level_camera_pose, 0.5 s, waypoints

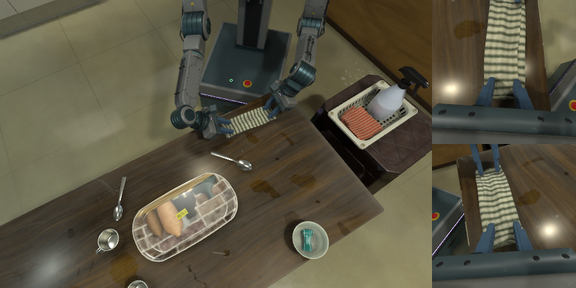R 20 903 507, 75 64 17, 22 0 -97, 31. L 180 903 574, -43 89 -15, -35 -1 94, 32. Camera 1418, -3 90 43, 100 3 0
R505726377575564517522500403031 L545726394457589485465499594032

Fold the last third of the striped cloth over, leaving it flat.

R501714377577561517521500402036 L547713396456588485464498593037
